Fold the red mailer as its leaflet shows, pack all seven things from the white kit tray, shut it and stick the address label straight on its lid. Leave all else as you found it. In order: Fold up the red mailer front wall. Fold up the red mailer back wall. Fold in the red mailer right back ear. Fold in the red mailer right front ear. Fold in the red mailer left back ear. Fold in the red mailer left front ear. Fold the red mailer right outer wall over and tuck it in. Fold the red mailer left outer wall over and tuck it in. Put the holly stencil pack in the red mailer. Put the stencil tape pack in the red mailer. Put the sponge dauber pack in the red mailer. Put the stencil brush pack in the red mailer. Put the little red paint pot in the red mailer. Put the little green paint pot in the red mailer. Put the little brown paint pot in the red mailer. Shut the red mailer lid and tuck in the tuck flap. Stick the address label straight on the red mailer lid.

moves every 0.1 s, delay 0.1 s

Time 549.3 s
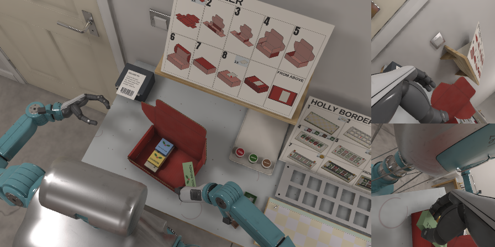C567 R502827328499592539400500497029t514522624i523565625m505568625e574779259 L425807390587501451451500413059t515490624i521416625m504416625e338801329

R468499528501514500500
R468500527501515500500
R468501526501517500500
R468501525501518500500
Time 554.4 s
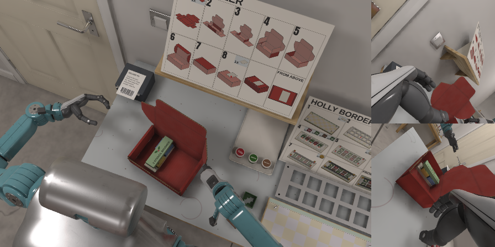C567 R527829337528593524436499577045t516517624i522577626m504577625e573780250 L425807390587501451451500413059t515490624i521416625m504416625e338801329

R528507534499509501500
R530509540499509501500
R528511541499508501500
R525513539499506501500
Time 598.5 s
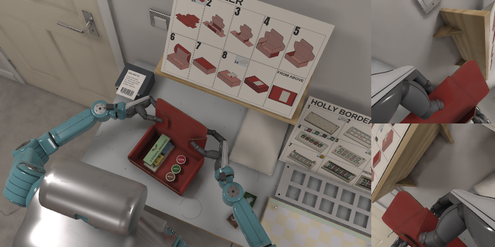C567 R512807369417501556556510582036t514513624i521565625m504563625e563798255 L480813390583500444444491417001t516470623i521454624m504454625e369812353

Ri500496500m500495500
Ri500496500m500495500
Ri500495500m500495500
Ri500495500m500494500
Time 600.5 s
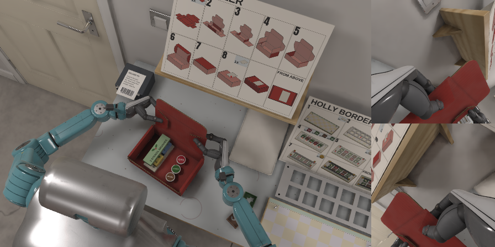C567 R512807369417501556556510582003t515527624i521545624m503546625e563799255 L480813390583500444444491418001t516470623i521454624m505454624e369812353

Rt501515496i499491496
Rt501516495i499490495
Rt500518495i496491496m499493496
hold
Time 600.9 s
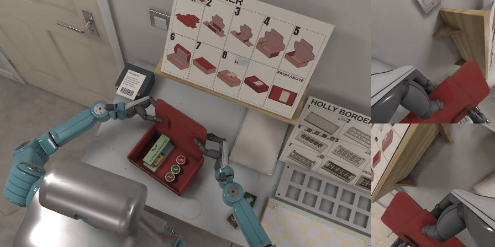C567 R512807369417501556556510582002t515527624i520545624m507545625e563799255 L480813390583500444444491418001t516470623i521454624m505454624e369812353

Rt502520494i500489495m498492495
Rt502522493i501489494m498495497
Rt502523493i500488494
Rt502524492i498487493m499493496
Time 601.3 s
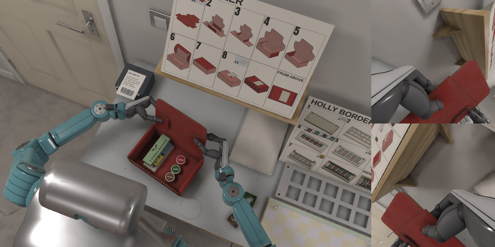C567 R512807369417501556556510582002t515528624i521545624m506545625e563798255 L480813390583500444444491418001t516470623i521454624m505454624e369812353

Ri498486493m500492495
Rt502525491i498485492 Li497518490
hold
Rt503526491i498483491m502490494
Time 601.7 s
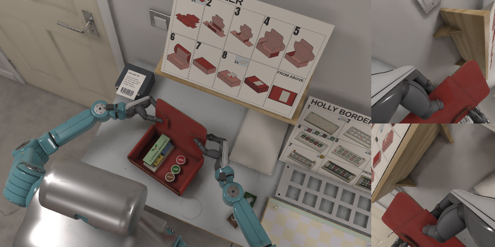C567 R512807369417501556556510582002t515528624i521545624m503545625e563798255 L480813390583500444444491418001t516470623i521454624m505454624e369812353

Rt503527490
Rt503528489i498482490m502490493
Rt503529489
Rt503530488i498481489
hold
Rt503532487i498480488m501489493
hold
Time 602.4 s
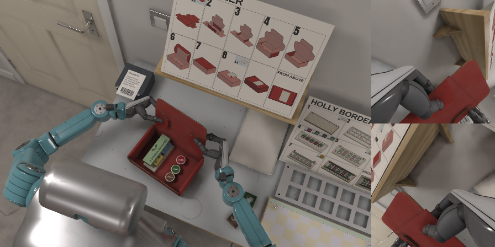C567 R512807369417501556556510582001t515528624i520545624m504545624e563798255 L480813390583500444444491418001t516470623i521454624m505454624e369812353

Rt503533486i497478487m501488492
Rt504534486m501487492
Rt504535485i497477486
hold
Rt504537483i497476485m501487491
hold
Rt504538482i497475483m501486490
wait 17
Ri497474483m501485489
hold
hold
hold
hold
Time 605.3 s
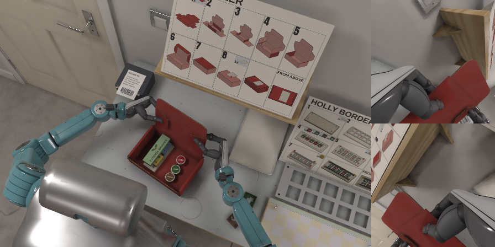C567 R512807369417501556556510582001t514529624i520544623m505545624e563798255 L480813390583500444444491418001t516470623i521454624m505454625e369812353

hold
hold
Li497517491
hold
Rt503538483m501486491
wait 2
Ri497473482m501485489
hold
Lt500474491i498513494m501510494
R500502500 L500502500t500491498i499505498m500503498
R500504500 L500501500t500501500i501500500m500499500
L500502500i501499500m501499500
L500503501t500501500i500498500m501498500
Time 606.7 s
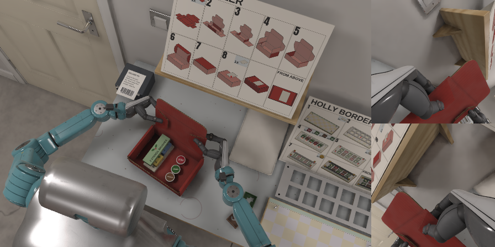C567 R512807369417500556556510582001t515528624i520544623m505545624e563799255 L480813390583500444444491417004t516472624i522452625m504452625e369812353

L497502503t500502500i500498500m500498500
L493501505t499504500i500492500m500493500
L488499509t499508500i500481501m500486500
L485498511t499513500i500478501m500482500
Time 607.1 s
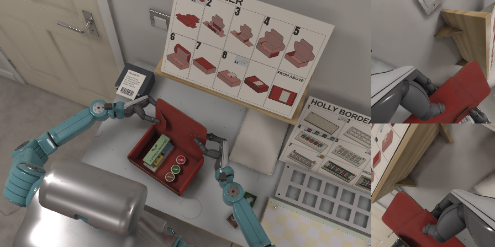C567 R512807369417500556556510582001t515528624i520544623m505545624e563799255 L478813391583501444444491418014t516477624i522447625m504448625e369812353

L482496513t499519499i500478500m500481500
Rm501486491 L482492512501500501500t500520500i500481500m500481501
L486483507505501505500t500512500i500485500m500481500
L491474499510501510500t500502500m500487500
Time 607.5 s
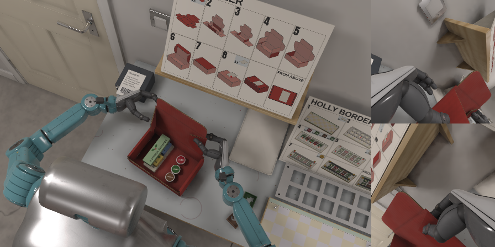C567 R512807369417500556556510582001t515528624i520544623m505545624e563799255 L470811396583503444444491417060t515497624i522420626m504424625e365810353

L496470495512501512500t500496500
Rt502538483m501485490 L500469495512501512500t500495500
L504469496512501513500t500496500
L506469495513501513500
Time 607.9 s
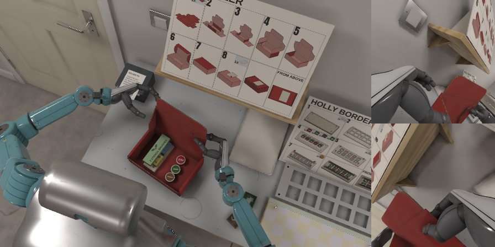C567 R512807369417500556556510582001t515528624i520544623m505545624e563799255 L469799394579526445444496417066t515495624i522414626m504414625e356796362

L508472493513501512500e500468521
L511475491512501512500
L516479488512500512500
L522482483512499512500
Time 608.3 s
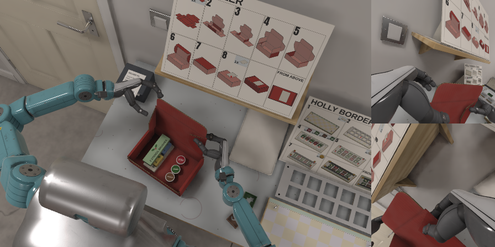C567 R512807369417500556556510582001t515528624i520544623m505545624e563799255 L473789391572550451443501418064t515494624i522414626m504414625e356783371

L527487479512499511500
L531492477511500510500
L535496474508500507500
L538500472505499504500
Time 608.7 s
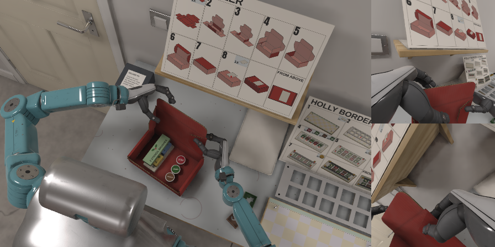C567 R512807369417500556556510582001t515528624i520544623m505545624e563799255 L484785382563567461444506418064t515494624i522414626m504414625e369781378

L538506472503500502500
L534510475502500501500
L521507484
hold
